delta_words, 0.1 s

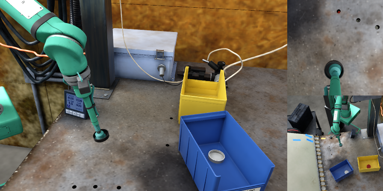R -123 523 622, 20 98 5, -82 19 -55, 0. Camera 1473, 1 51 86, 100 -1 0

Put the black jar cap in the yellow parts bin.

R right 24 up 14 away 13 tipnear 1 ccw 2 tipright 5
